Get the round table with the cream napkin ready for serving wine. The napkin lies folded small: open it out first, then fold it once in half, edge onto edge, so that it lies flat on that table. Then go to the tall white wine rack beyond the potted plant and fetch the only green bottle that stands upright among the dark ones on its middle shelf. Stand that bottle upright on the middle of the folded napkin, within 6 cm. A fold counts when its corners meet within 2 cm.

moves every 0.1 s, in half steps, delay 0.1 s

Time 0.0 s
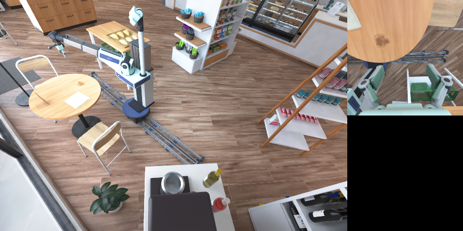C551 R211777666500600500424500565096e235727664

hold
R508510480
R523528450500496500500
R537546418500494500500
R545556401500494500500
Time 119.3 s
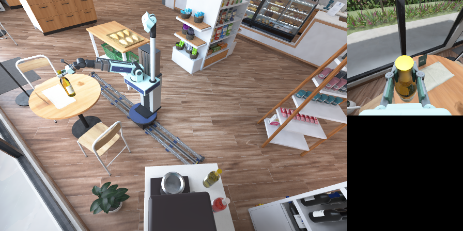C551 R260747549415537462459500591027e328735584

B501483457
B501486462
B501488467
B501490472
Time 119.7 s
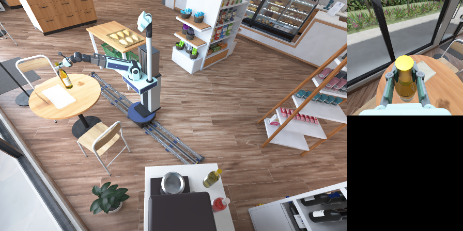C551 R245747576411537473471500596027e317735601

B501492477
B501494482
B501495487
B500497492
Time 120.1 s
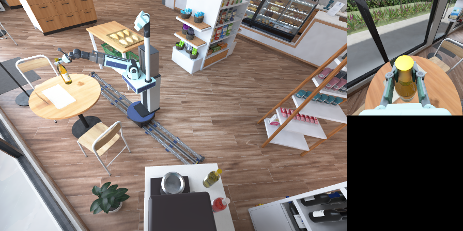C551 R239747590410537479477500597027e313735609

hold
hold
hold
hold
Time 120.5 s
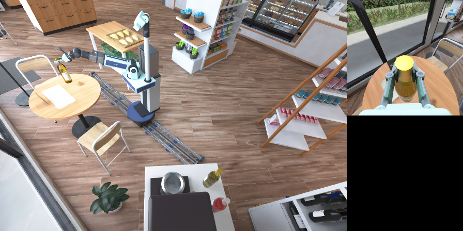C551 R238747592409538480478500598027e312735609

hold
hold
R474516490
R444538477
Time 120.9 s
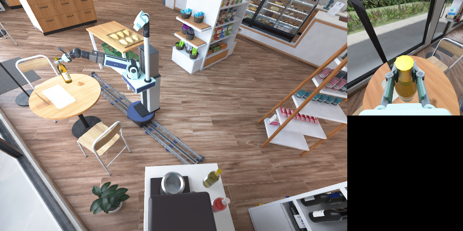C551 R237748591409537480478500598027e312735609

R414558465
R402568461
R400570459
R398572459
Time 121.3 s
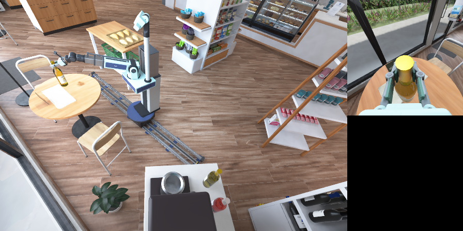C551 R221759585409536480478500598027e297744604

R398572459
R402572459
R414580463
R432588471
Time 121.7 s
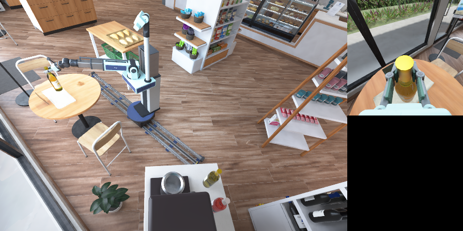C551 R206771579409536480478500598027e283752599

R460588484
R482582492
R498564498
R504548500
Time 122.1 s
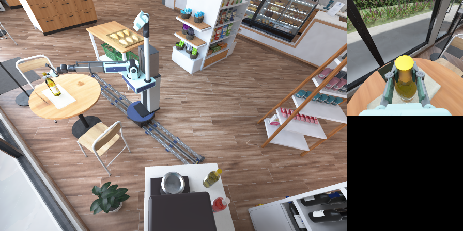C551 R198787576409536480478500598027e274766595

R506526502
hold
hold
hold
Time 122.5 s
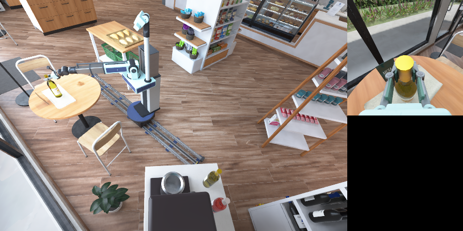C551 R198791576409537480478500598027e274771595

R500502500500502498540
R500502500500502498540
R500502500500500500540
R502502500500500500540
R502502500500500500528
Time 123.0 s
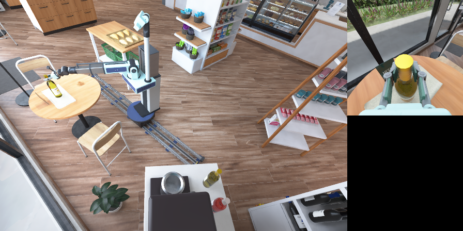C551 R198791576409537480479500598042e274771594

hold
R502494500
R512464504
R526430506502500498500
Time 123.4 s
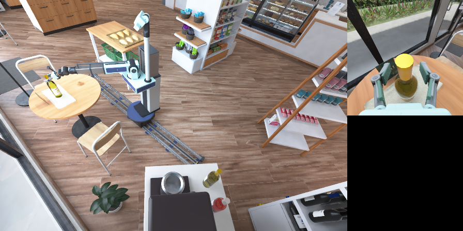C551 R199792576409537480479500598070e274771594

R540408510502500494500
R546404511502500488500
R544420511504500476500
R542438508508500464500
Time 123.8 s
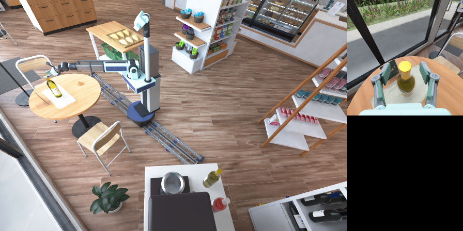C551 R204778577410540481479500598070e279759596

R540450506510500458500
R540456506511500454500
R542458508511500454500
R542458510509500452500
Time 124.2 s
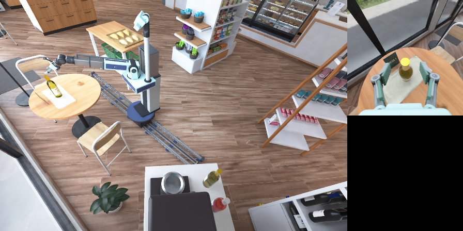C551 R211769579422560483479500598070e279741595

R542458510509500452500
R542456510511500452500
R542456508511500454500
R540458508511500456500
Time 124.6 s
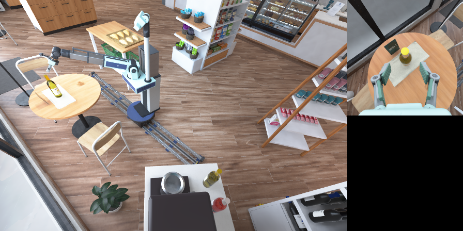C551 R220760581444582488479500598070e273721594

R530472506506500468500
R514484504504500482500
hold
R500500500
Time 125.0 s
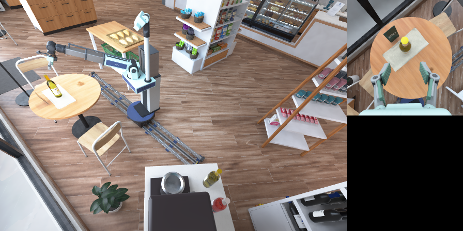C551 R224756582458590491479500598070e270714594

hold
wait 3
R498502498
hold
hold
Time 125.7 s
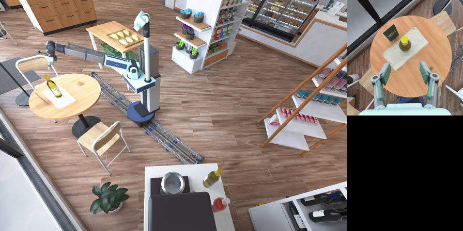C551 R224756582459591491479500598070e270714593

hold
hold
hold
hold
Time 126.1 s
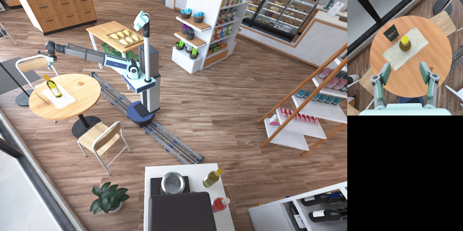C551 R224756581459591491479500598070e270714593

hold
hold
hold
hold
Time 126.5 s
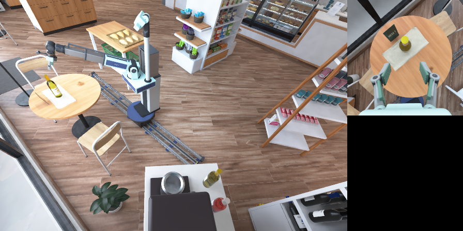C551 R224756581459591491479500598070e270714593

done
